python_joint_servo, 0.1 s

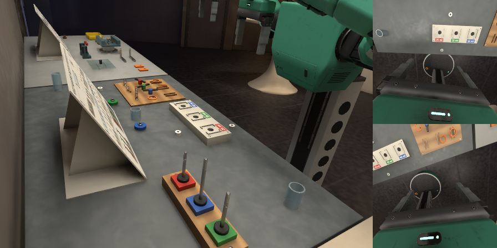R joints -20 134 43 119 -48 82 -129, 426 -256 332, 0 0 -100, 0 -100 0, 110. L joints 106 41 -77 113 -69 106 -103, 471 154 305, 0 0 -100, 0 -100 0, 110. Torso joints 580. Base. Camera 919 820 453, -33 -81 -48, -94 34 7
right.servo_j([-0.354, 2.332, 0.757, 2.081, -0.831, 1.439, -2.257])
right.gripper.move(0.110)
left.servo_j([1.847, 0.710, -1.344, 1.972, -1.208, 1.852, -1.803])
left.gripper.move(0.110)
torso.move(0.580)
base.move(0.000, 0.000, 0.000)

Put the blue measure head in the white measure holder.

right.servo_j([-0.364, 2.339, 0.757, 2.073, -0.831, 1.437, -2.261])
left.servo_j([1.843, 0.710, -1.346, 1.964, -1.212, 1.852, -1.811])
base.move(0.031, 0.007, 0.033)
